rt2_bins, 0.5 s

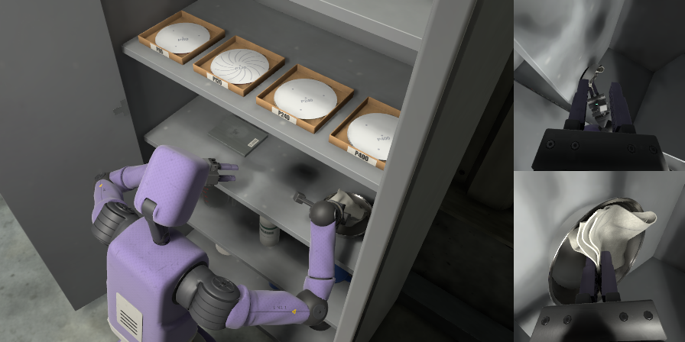R 523 -214 44, 65 5 -76, 74 18 65, 4. L 428 87 89, 77 -54 -34, 42 2 91, 24. Camera -225 -531 1110, 51 42 -75, 63 -78 0

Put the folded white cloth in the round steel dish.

0 126 115 123 127 133 128 238 128 128 128 128 128 128 164
